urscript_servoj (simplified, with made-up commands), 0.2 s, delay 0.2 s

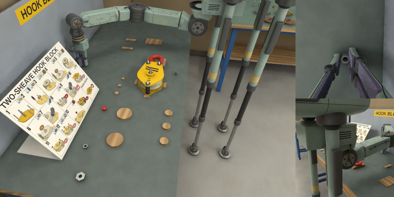R joints 4 97 -90 50 -85 94 -34, 859 244 865, 0 0 -100, 98 -17 0, 16. Torso joints 618. Base. Camera 300 1260 1603, 13 -72 -68, -99 -17 0
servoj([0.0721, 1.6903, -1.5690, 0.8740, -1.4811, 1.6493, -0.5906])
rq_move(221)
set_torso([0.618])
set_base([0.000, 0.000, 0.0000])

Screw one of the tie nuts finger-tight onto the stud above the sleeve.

servoj([0.1494, 1.7347, -1.5185, 1.1654, -1.4434, 1.6790, -0.7418])
rq_move(255)
